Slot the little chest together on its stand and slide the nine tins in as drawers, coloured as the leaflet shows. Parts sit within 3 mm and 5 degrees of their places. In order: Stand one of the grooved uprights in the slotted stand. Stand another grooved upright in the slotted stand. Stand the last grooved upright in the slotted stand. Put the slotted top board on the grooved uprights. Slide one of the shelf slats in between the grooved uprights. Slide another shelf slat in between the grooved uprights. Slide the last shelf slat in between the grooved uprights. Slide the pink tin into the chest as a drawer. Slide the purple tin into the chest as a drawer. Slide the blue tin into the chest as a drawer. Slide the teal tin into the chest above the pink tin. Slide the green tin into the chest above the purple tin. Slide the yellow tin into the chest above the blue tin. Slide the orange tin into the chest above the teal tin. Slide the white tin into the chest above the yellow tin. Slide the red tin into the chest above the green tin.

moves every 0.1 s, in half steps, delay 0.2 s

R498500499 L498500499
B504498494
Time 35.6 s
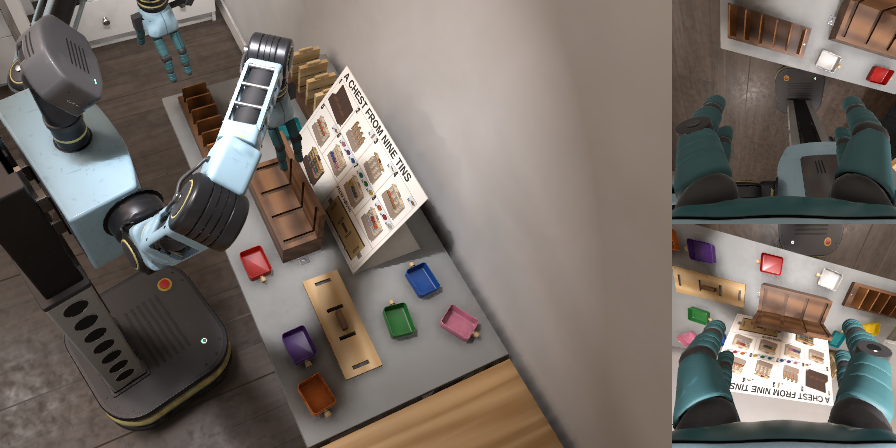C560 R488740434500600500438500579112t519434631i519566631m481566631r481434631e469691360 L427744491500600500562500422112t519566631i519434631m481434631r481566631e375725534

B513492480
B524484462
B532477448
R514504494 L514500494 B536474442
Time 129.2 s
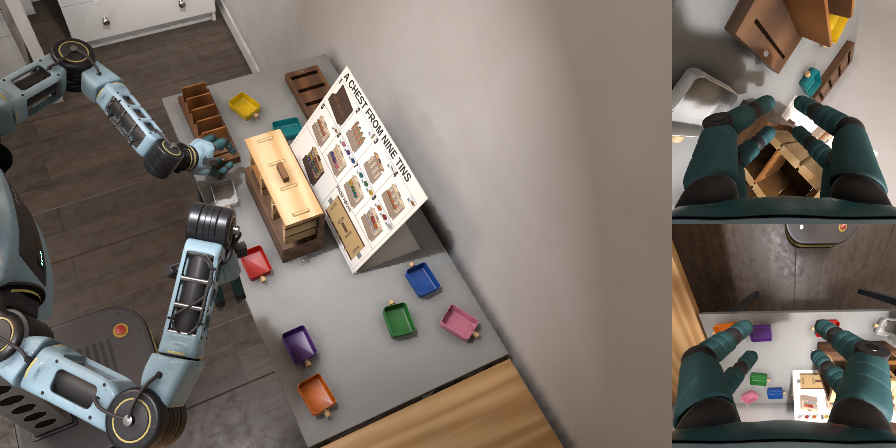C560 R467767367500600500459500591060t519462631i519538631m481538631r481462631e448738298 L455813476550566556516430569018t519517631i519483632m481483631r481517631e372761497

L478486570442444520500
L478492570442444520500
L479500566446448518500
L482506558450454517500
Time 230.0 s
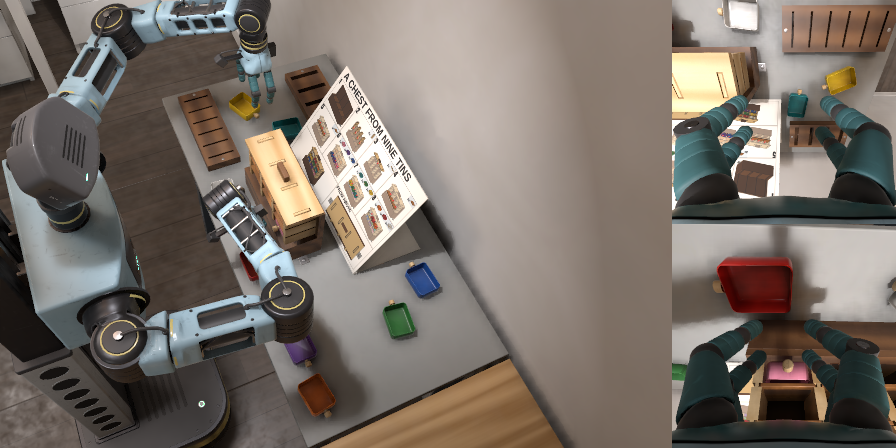C560 R481820422530594516453500588048t519467631i519532631m481532632r481468631e498752348 L475775501499600499459501591071t519543631i519457631m481457631r481544631e401741502

R543502378489426505500
R549502374489422505500 L500502504
R553504375489422505500
R555504377488422503500 L498498500
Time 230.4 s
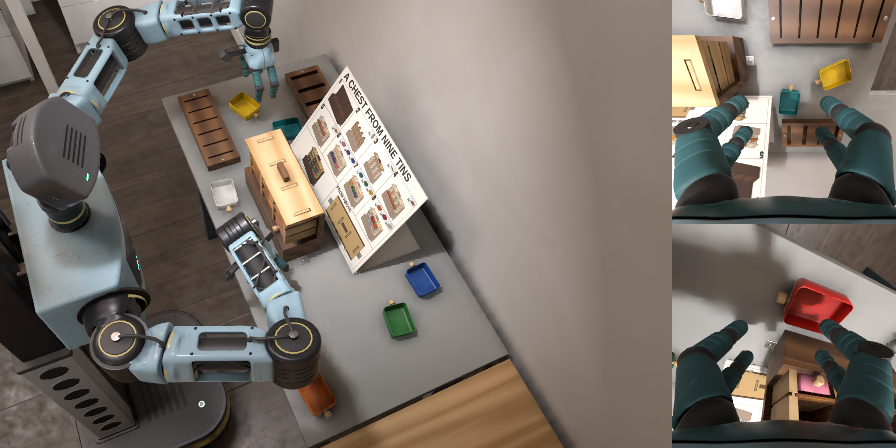C560 R487821404522595521424503565070t519457631i519543631m481543631r481457631e501748327 L476779507500600499459500591071t519543631i519457631m481457631r481544631e402742502

R557506379488422503500
R557504379488422503500
R557506379488422503500
R557506379488422503500
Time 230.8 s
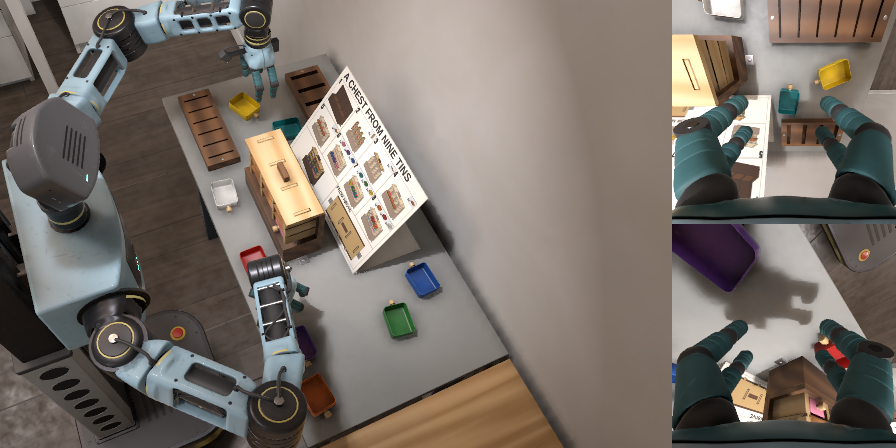C560 R496821383510597522403504523070t519457631i519543631m481543631r481457631e495746300 L476779507500600500459500591071t519543631i519457631m481457631r481544631e402742502

R554506385490426503500
R549504395490432503500
R541504412492444503500
R531502433492458503500
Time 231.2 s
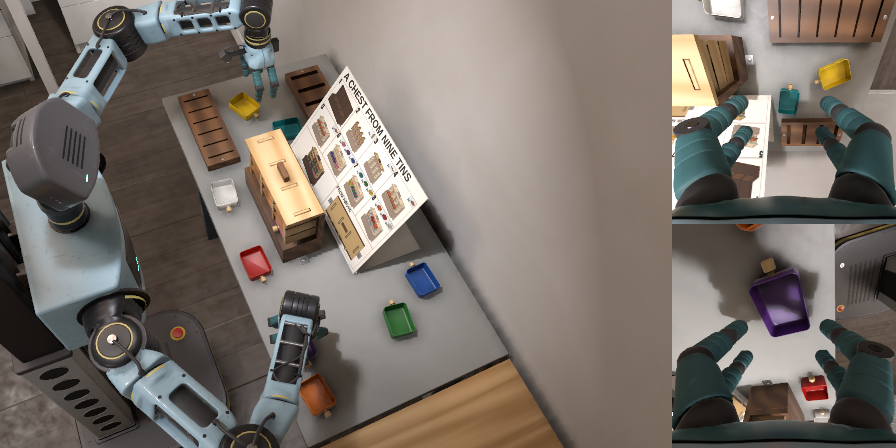C560 R506823363499598518402503478070t519457631i519543631m481543631r481457631e485748284 L476779507500600500459500591071t519543631i519457631m481457631r481544631e402742502

R521500454494472501500
R511500471496482500500
R506500485
hold
